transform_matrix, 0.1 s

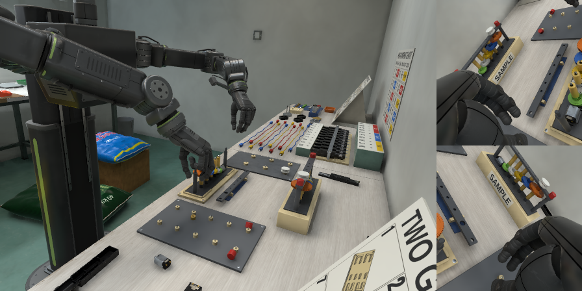R 538 -154 99, 0 0 -100, 92 40 0, 18, tips 12 24 104, 20 55 105, 5 54 106, -8 34 56, -18 33 50. L 517 147 137, -8 -11 -99, -84 54 0, 18, tips 13 -24 104, 20 -55 106, 5 -55 105, -8 -34 55, -18 -33 50. Base. Camera 829 -677 377, -39 86 -33, 90 43 6
right matrix: -0.397 0.918 -0.001 0.538 0.918 0.397 -0.001 -0.154 -0.001 -0.001 -1.000 0.099; gripper: 0.018; thumb: 0.012 0.024 0.104; index: 0.020 0.055 0.105; middle: 0.005 0.054 0.106; ring: -0.008 0.034 0.056; little: -0.018 0.033 0.050
left matrix: -0.537 -0.840 -0.075 0.517 -0.833 0.542 -0.115 0.147 0.137 0.001 -0.991 0.137; gripper: 0.018; thumb: 0.013 -0.024 0.104; index: 0.020 -0.055 0.106; middle: 0.005 -0.055 0.105; ring: -0.008 -0.034 0.055; little: -0.018 -0.033 0.050
base: 0.000 0.000 0.000

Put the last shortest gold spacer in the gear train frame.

right matrix: -0.349 0.937 -0.002 0.549 0.937 0.349 -0.001 -0.185 0.000 -0.003 -1.000 0.065; gripper: 0.017; thumb: 0.012 0.025 0.104
left matrix: -0.537 -0.840 -0.075 0.517 -0.833 0.542 -0.114 0.148 0.137 0.002 -0.991 0.137
